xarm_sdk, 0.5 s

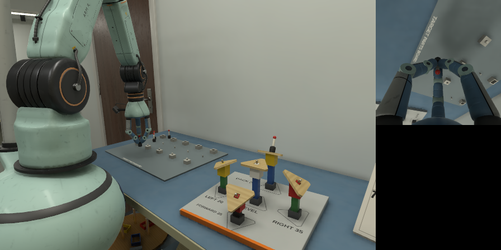R 317 196 86, 2 1 -100, 100 0 2, 2, tips 0 -11 147, 8 3 147, -7 3 147. Base. Camera -153 -591 348, 66 72 -23, 73 -68 -4
arm.set_servo_cartesian([317.5, 196.2, 86.4, 179.1, -0.3, 89.9])
arm.set_gripper_position(14)
arm.move_thumb(0.0, -11.0, 146.7)
arm.move_index(7.5, 3.5, 146.6)
arm.move_middle(-7.4, 3.4, 146.9)
base.move(0.0, 0.0, 0.0)

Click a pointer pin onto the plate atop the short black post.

arm.set_servo_cartesian([346.8, 75.4, 118.9, 172.7, -0.5, 91.2])
arm.set_gripper_position(0)
arm.move_thumb(0.0, -9.4, 146.6)
arm.move_index(-1.1, 1.0, 142.0)
arm.move_middle(1.0, 0.9, 142.5)
